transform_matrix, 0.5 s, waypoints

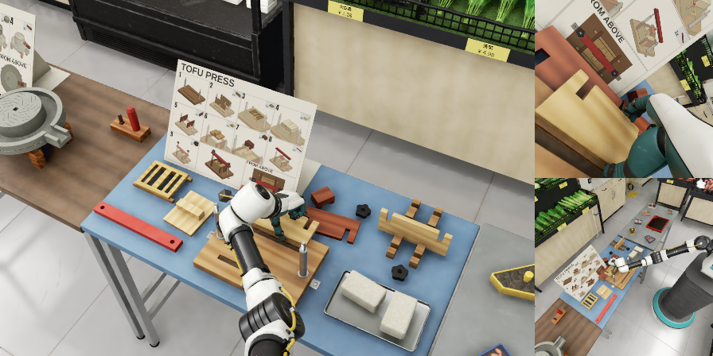R 420 -690 38, -25 -7 -97, 26 -97 0, 72, tips 15 4 125, 24 91 126, 7 91 125, -10 40 62, -21 39 56. Base. Camera -168 -71 1228, 47 -44 -76, -72 -69 -4
matrix: 0.933 0.258 -0.251 0.420 0.249 -0.966 -0.068 -0.690 -0.260 0.001 -0.965 0.038; gripper: 0.072; thumb: 0.015 0.004 0.125; index: 0.024 0.091 0.126; middle: 0.007 0.091 0.125; ring: -0.010 0.040 0.062; little: -0.021 0.039 0.056
base: 0.000 0.000 0.000

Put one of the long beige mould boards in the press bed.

matrix: 0.933 0.257 -0.252 0.420 0.248 -0.966 -0.068 -0.690 -0.261 0.001 -0.965 0.059; gripper: 0.058; thumb: 0.017 0.035 0.122; index: 0.023 0.076 0.126; middle: 0.006 0.073 0.122; ring: -0.010 0.041 0.056; little: -0.021 0.040 0.052
